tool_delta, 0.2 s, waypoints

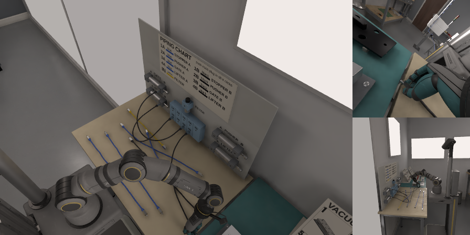R 78 1046 293, 12 99 -3, -87 8 -49, 9, tips 13 29 104, 17 50 105, 4 50 104. Base. Camera 1058, 0 75 66, 100 -1 0

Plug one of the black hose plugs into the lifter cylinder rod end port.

R500500499500500500491t501512496i500492498m500496499 B500500500
